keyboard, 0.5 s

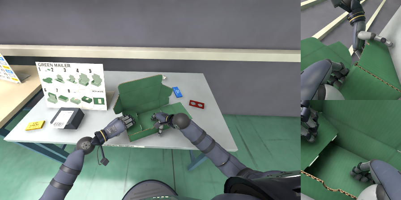R 33 603 333, -25 97 -8, -35 -1 94, 85, tips 16 -4 124, 21 97 126, 4 96 125, -12 97 121, -27 96 106. L -122 568 318, 34 70 62, -75 60 -28, 61, tips 15 -9 124, 21 -86 125, 4 -84 125, -12 -85 122, -27 -87 109. Base. Head -10 48. Camera 623, 0 74 67, 100 0 0

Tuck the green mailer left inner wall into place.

R> thumb -1 1 1 middle 0 1 0 ring 0 0 1 L> a5 f1 k3 j7 x2 index 0 2 1
